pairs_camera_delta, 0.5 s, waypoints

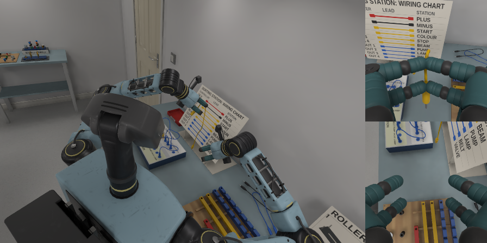R 117 130 800, -32 26 91, 91 -17 37, 56, tips 19 -37 119, 19 36 119, -19 36 119, -19 -37 119. L 76 -63 828, 55 35 76, 56 52 -65, 0, tips 19 5 109, 19 -6 109, -19 -6 108, -19 7 108. Base. Camera 862, 9 -81 -58

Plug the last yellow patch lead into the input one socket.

R: position x=+0 y=+0 z=+1 rotation rx=+0.0 ry=+0.0 rz=+0.1 grip=+1 thumb thumb_x=+0 thumb_y=+0 thumb_z=-1 index index_x=+0 index_y=+0 index_z=+0 middle middle_x=+0 middle_y=+1 middle_z=+0 ring ring_x=+0 ring_y=+0 ring_z=+0 | L: position x=+1 y=+0 z=+1 rotation rx=+0.0 ry=-0.1 rz=+0.0 thumb thumb_x=+0 thumb_y=-6 thumb_z=-5 index index_x=+0 index_y=+10 index_z=-8 middle middle_x=+0 middle_y=+8 middle_z=-6 ring ring_x=+0 ring_y=-8 ring_z=-6 | base forward=-15 left=-11 turn_left=+6.2
